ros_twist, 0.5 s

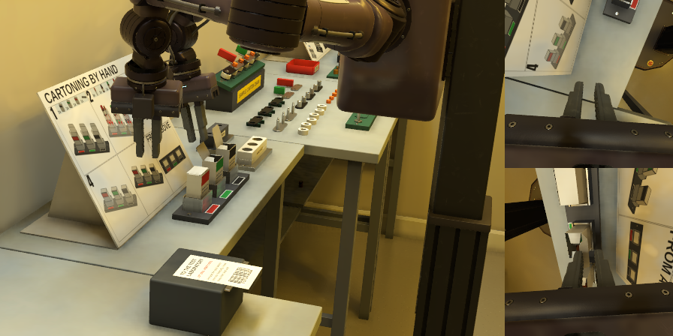R 423 10 130, -24 -1 -97, 97 1 -24, 15. L 411 299 185, 4 -17 -98, -97 -23 0, 15. Base. Camera -101 1540 612, 24 -92 -32, -96 -27 6

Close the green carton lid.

right_twist: {linear: {x: -0.030, y: 0.000, z: -0.009}, angular: {x: 0.00, y: -0.16, z: 0.00}}
right_gripper: {position: 0.015}
left_twist: {linear: {x: 0.000, y: 0.000, z: 0.000}, angular: {x: 0.00, y: 0.00, z: 0.00}}
left_gripper: {position: 0.015}
cmd_vel: {linear: {x: 0.000, y: 0.000}, angular: {z: 0.000}}
